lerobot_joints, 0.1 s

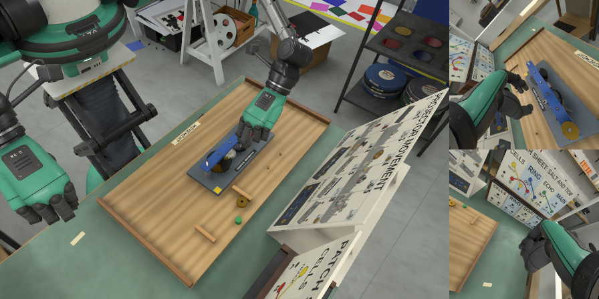R joints 93 66 -67 107 -108 82 -141, 531 -280 263, 0 0 -100, 100 0 0, 0, tips 21 44 80, 17 48 124, 6 44 75, -10 40 66, -22 38 59. L joints 103 38 -107 70 134 -63 -67, 567 138 118, -1 1 -100, -6 100 1, 34, tips 15 -22 125, 23 -71 125, 6 -71 125, -10 -40 66, -21 -39 59. Torso joints 276. Base. Camera 875 -282 724, -43 44 -79, 71 70 1
{"right_j1.pos": 92.9, "right_j2.pos": 66.4, "right_j3.pos": -66.9, "right_j4.pos": 107.4, "right_j5.pos": -108.1, "right_j6.pos": 81.6, "right_j7.pos": -140.8, "right_grip.pos": 0, "right_thumb_x.pos": 21.1, "right_thumb_y.pos": 43.8, "right_thumb_z.pos": 80.4, "right_index_x.pos": 17.2, "right_index_y.pos": 47.5, "right_index_z.pos": 124.4, "right_middle_x.pos": 6.2, "right_middle_y.pos": 43.8, "right_middle_z.pos": 74.8, "right_ring_x.pos": -10.1, "right_ring_y.pos": 40.3, "right_ring_z.pos": 66.2, "right_little_x.pos": -21.9, "right_little_y.pos": 38.3, "right_little_z.pos": 59.5, "left_j1.pos": 103.1, "left_j2.pos": 38.3, "left_j3.pos": -107.0, "left_j4.pos": 70.1, "left_j5.pos": 134.1, "left_j6.pos": -63.4, "left_j7.pos": -67.2, "left_grip.pos": 36, "left_thumb_x.pos": 15.3, "left_thumb_y.pos": -22.2, "left_thumb_z.pos": 124.5, "left_index_x.pos": 23.4, "left_index_y.pos": -71.3, "left_index_z.pos": 125.3, "left_middle_x.pos": 6.3, "left_middle_y.pos": -71.5, "left_middle_z.pos": 125.1, "left_ring_x.pos": -10.1, "left_ring_y.pos": -40.2, "left_ring_z.pos": 65.6, "left_little_x.pos": -21.5, "left_little_y.pos": -38.9, "left_little_z.pos": 59.5, "t1.pos": 275.7, "forward.pos": 0.0, "left.pos": 0.0, "turn_left.pos": 0.0}

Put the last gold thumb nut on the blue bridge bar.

{"right_j1.pos": 92.8, "right_j2.pos": 66.5, "right_j3.pos": -67.0, "right_j4.pos": 107.4, "right_j5.pos": -108.2, "right_j6.pos": 81.4, "right_j7.pos": -140.8, "right_grip.pos": 0, "right_thumb_x.pos": 21.4, "right_thumb_y.pos": 43.8, "right_thumb_z.pos": 80.5, "right_index_x.pos": 17.1, "right_index_y.pos": 47.4, "right_index_z.pos": 124.7, "right_middle_x.pos": 6.2, "right_middle_y.pos": 43.8, "right_middle_z.pos": 74.7, "right_ring_x.pos": -10.1, "right_ring_y.pos": 40.0, "right_ring_z.pos": 66.5, "right_little_x.pos": -21.7, "right_little_y.pos": 38.2, "right_little_z.pos": 60.0, "left_j1.pos": 106.8, "left_j2.pos": 38.7, "left_j3.pos": -112.5, "left_j4.pos": 77.0, "left_j5.pos": 128.8, "left_j6.pos": -49.0, "left_j7.pos": -46.6, "left_grip.pos": 36, "left_thumb_x.pos": 15.6, "left_thumb_y.pos": -21.8, "left_thumb_z.pos": 124.5, "left_index_x.pos": 23.3, "left_index_y.pos": -72.1, "left_index_z.pos": 125.1, "left_middle_x.pos": 6.1, "left_middle_y.pos": -71.2, "left_middle_z.pos": 125.2, "left_ring_x.pos": -10.2, "left_ring_y.pos": -40.2, "left_ring_z.pos": 65.7, "left_little_x.pos": -20.8, "left_little_y.pos": -39.2, "left_little_z.pos": 59.3, "t1.pos": 276.3, "forward.pos": 0.0, "left.pos": 0.0, "turn_left.pos": 0.0}
